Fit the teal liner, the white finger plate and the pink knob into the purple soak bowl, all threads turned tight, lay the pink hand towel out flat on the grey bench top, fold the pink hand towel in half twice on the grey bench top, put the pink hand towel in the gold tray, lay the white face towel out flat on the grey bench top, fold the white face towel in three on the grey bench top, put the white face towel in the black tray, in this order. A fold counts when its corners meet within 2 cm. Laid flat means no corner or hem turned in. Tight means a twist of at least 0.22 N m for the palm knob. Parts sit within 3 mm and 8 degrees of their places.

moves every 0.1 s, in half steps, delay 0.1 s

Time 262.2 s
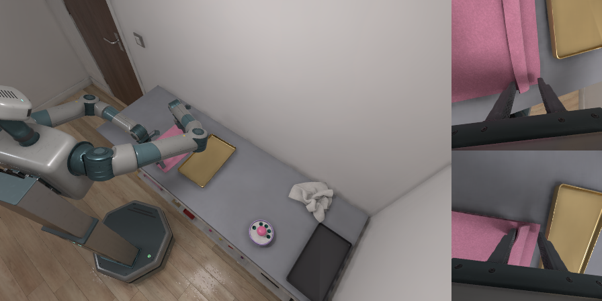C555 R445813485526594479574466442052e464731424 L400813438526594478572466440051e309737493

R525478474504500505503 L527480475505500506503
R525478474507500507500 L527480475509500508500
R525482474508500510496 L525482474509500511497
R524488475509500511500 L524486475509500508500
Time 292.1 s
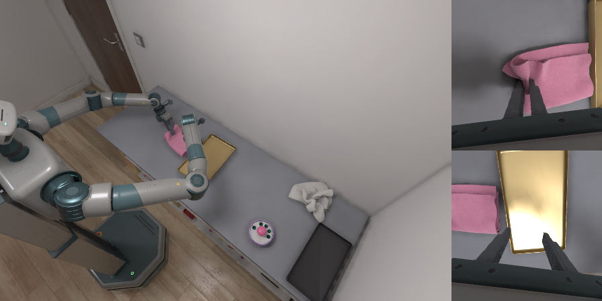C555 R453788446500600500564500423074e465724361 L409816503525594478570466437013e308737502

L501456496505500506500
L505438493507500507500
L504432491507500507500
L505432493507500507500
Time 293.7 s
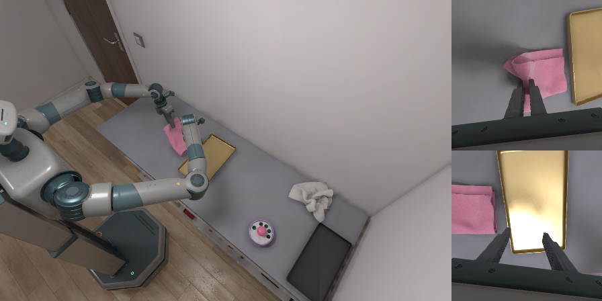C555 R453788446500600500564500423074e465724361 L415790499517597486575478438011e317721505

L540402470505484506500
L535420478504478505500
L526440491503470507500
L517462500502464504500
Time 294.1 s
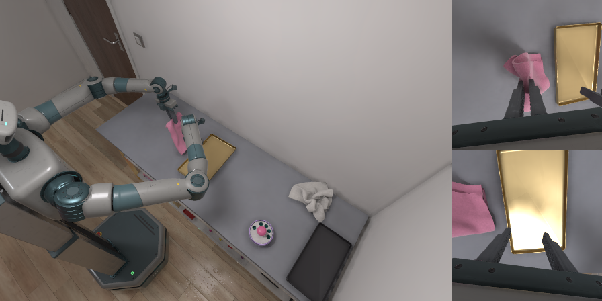C555 R453788446500600500564500423074e465724361 L422776494515598491583482447011e325713502

L513470506501462503500
L510478510500460500500
L509478511500460500500
L509478511502458501500
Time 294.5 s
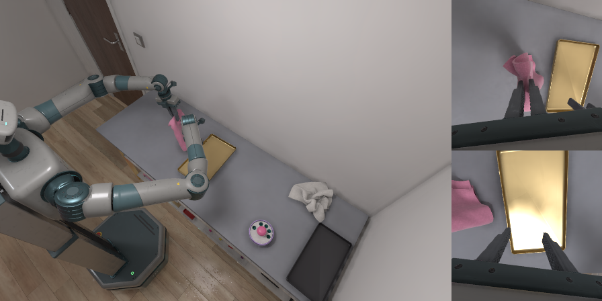C555 R453788446500600500564500423074e465724361 L424771496516599494593483468011e328710502

L509478511501458503500
L508478510501458503500
L508480510499460502500
L509480508500460500500
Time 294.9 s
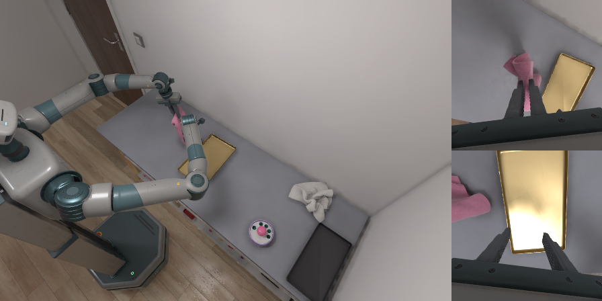C555 R453788446500600500564500423074e465724361 L426768498515599498599485492011e330707500

L509480511500460500500
L510486514502460501500
L510490517503460499500
L512496518501460498500
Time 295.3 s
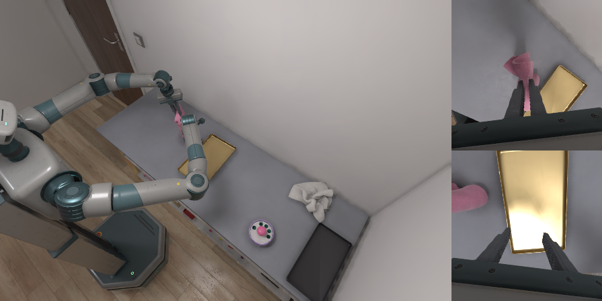C555 R453788446500600500564500423074e465724361 L428766501514599502598485515011e333706499

L512498518501458498500
L509500518501458498500
L510498517502460497500
L510498517502460497500
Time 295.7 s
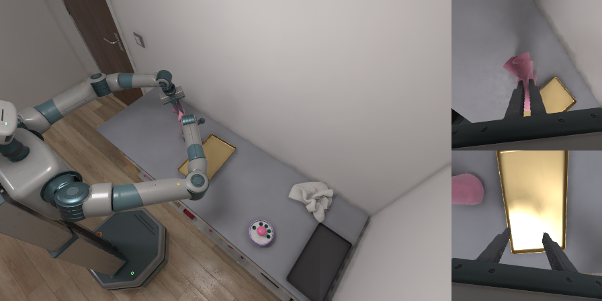C555 R453788446500600500564500423074e465724361 L431766504514599507591484538011e336705497

L510498517502460497500
L509500518501458498500
L507500517501460498500
L507498517501462498500
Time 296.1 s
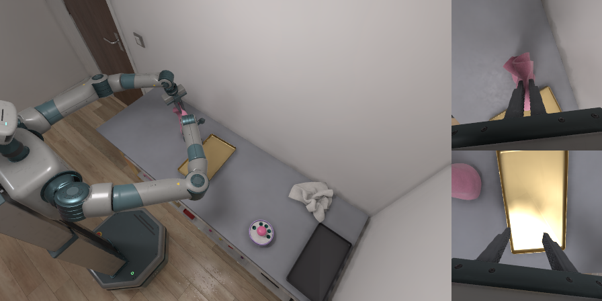C555 R453788446500600500564500423074e465724361 L433766507513599510579483559011e339705495

L507498515502468497500
L505498513501474498500
L503498509501480498500
L501496506501486498500
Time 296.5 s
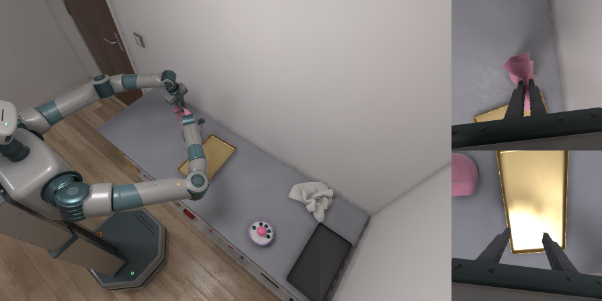C555 R453788446500600500564500423074e465724361 L435766510512598513568483571011e341705493

hold
hold
L496498499
hold
hold
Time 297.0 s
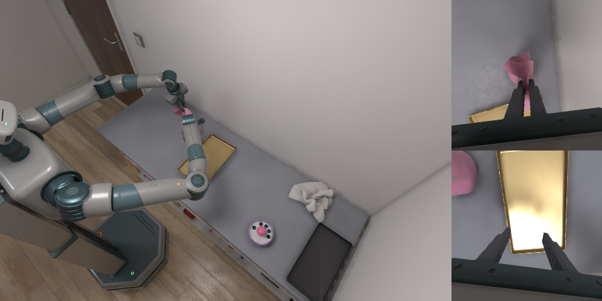C555 R453788446500600500564500423074e465724361 L435766510512598514566482573011e341704493

hold
hold
hold
hold
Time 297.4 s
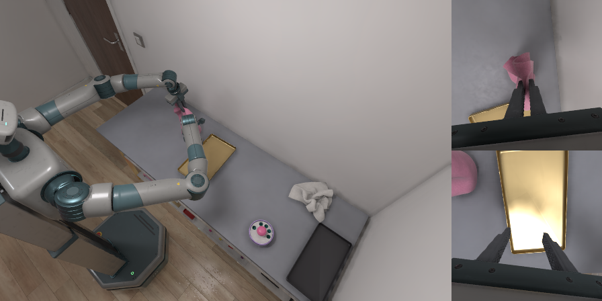C555 R453788446500600500564500423074e465724361 L435766510512598514566482573011e341705493

hold
L497478501
L501460503
L502446504
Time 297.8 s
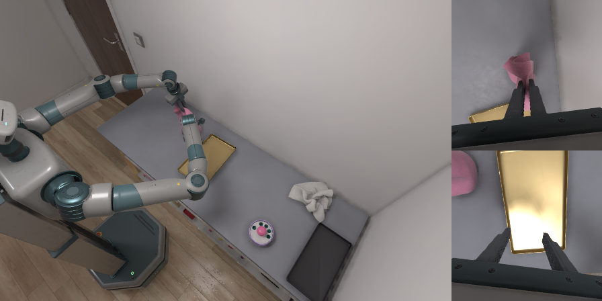C555 R453788446500600500564500423074e465724361 L435765510512598514566482573011e342703493

L503444507
L504446505
L504446505
L502462501
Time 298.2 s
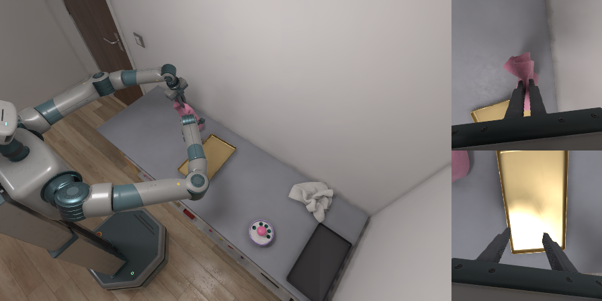C555 R453788446500600500564500423074e465724361 L436756511512598514566482573011e343697492

hold
L496492499
hold
hold
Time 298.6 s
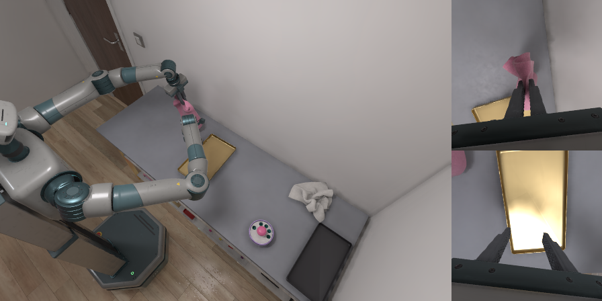C555 R453788446500600500564500423074e465724361 L437752511512598514566482573011e344696492

hold
L496498499
hold
hold
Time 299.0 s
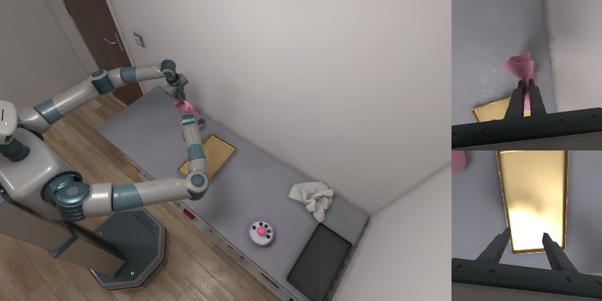C555 R453788446500600500564500423074e465724361 L436752511512598514566482573011e344696492

hold
L496498499
hold
hold
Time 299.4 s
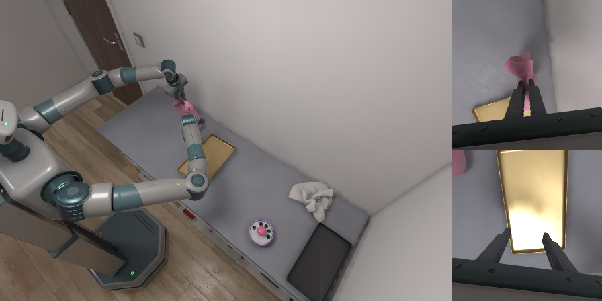C555 R453788446500600500564500423074e465724361 L436752512512598514566482573011e344696492

hold
hold
L494498498
L485506487
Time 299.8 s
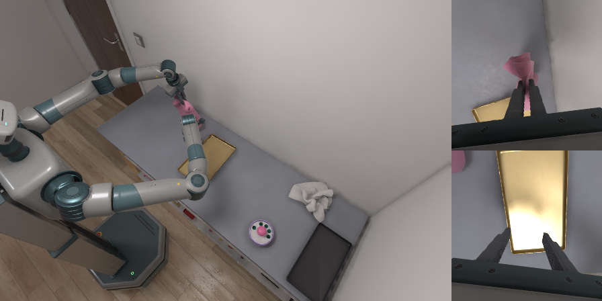C555 R453788446500600500564500423074e465724361 L436752512512598514566482573011e344696492

L472516473
L456528455502500497500
L446536445503500495500
L441548437
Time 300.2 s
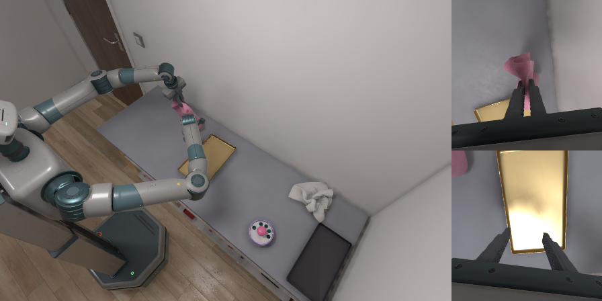C555 R453788446500600500564500423074e465724361 L432756507513598515566480573011e336701497

L442556436502498497500
L445562435
L446564438502498497500
L447566444
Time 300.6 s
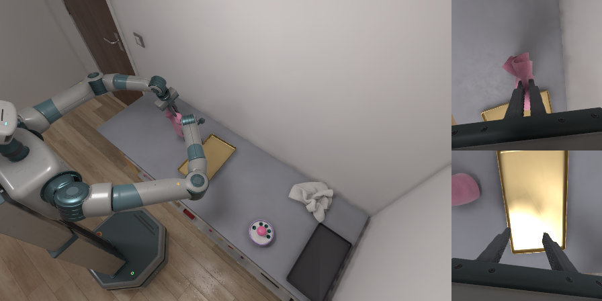C555 R453788446500600500564500423074e465724361 L422766496515597517565477572011e328709502

L448570445502500497500
L452574447e472548505
L453580448
L455580449500502500500
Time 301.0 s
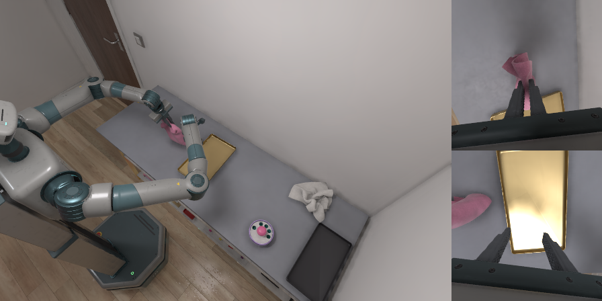C555 R453788446500600500564500423074e465724361 L414779486517597519565475572011e322718503

L454582446
L453582445499502502500
L452582443499502502500
L451578441498502503500e478574482
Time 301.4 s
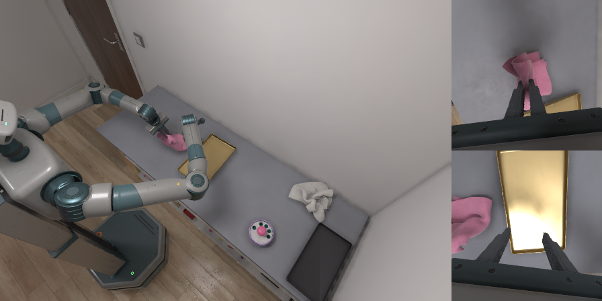C555 R453788446500600500564500423074e465724361 L406793477516597518566476571011e319728502

Re499494504 L448574442498504503500
L451564444495504504500e478568480
L455550449495504504500e479564478
L461536454494502505500e481566475
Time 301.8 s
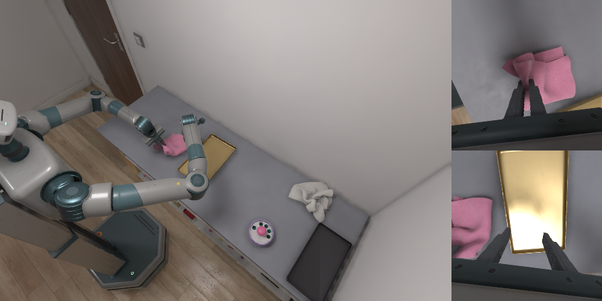C555 R453788446500600500564500423074e465723361 L398806467514598516568479570011e314740499

L469524464497502505500
L480512476498502503500
hold
hold
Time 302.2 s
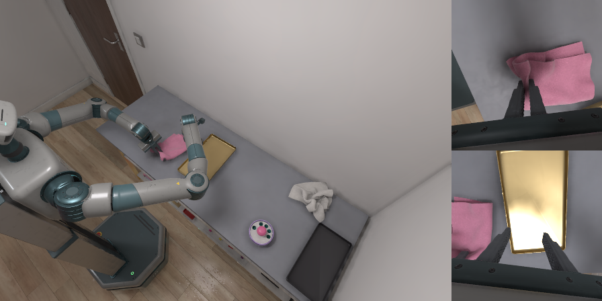C555 R453788446500600500564500423074e465723361 L393810461512598514569482570011e312746496

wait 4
L498500499
hold
hold
L498498499
